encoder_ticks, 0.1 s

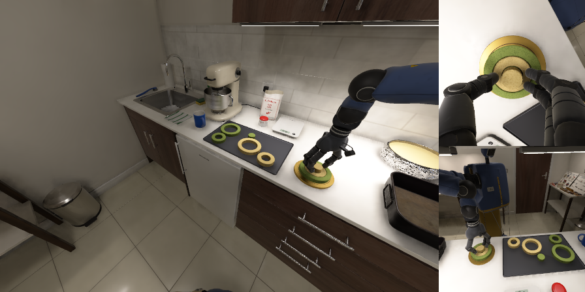R joints 129 55 -132 120 -72 14 44, 645 -382 60, 0 0 -100, -27 96 0, 51, tips 0 -38 177, 15 36 178, -15 36 178. Torso joints 629. Camera 140 3 555, 76 10 -64, 13 -99 -1
3519,2671,549,3413,1224,2208,2549,51,0,-38,177,15,36,178,-15,36,178,629

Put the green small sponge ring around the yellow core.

3531,2666,560,3412,1211,2225,2554,59,0,-44,177,15,42,178,-15,43,178,629
